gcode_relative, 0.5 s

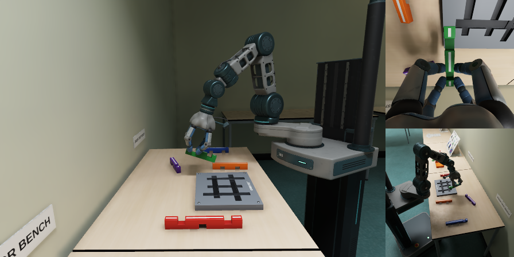R 511 -162 135, 31 -11 -94, 90 35 25, 29, tips 0 -23 156, 24 0 157, 0 24 156, -23 0 156. Base. Camera 896 685 409, -40 -89 -20, -91 41 -3

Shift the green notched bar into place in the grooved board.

G91 G1 X-14.0 Y107.3 Z-19.8 A5.5 B7.4 C0.0 S13.6
M100 (thumb) 0.0 4.2 -2.3
M100 (index) -5.2 0.0 -3.7
M100 (middle) 0.0 -6.0 -3.6
M100 (ring) 6.0 0.0 -3.4
